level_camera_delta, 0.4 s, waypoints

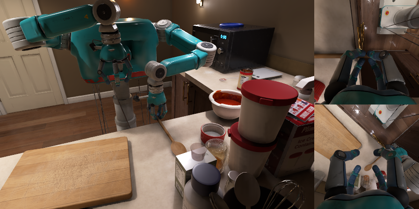R -146 230 599, 0 100 0, 97 0 25, 47, tips 0 -30 123, 30 0 123, 0 30 123, -30 0 123. L -14 448 701, -1 100 0, -90 0 43, 12, tips 0 10 122, 12 0 123, 0 -15 123, -15 0 123. Camera 464, -1 48 87, 100 3 0

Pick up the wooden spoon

R500500500500500500501t500500500i500500500m500500500r499500500 L503459504500500500488t500478485i469500476m500532476r533500475
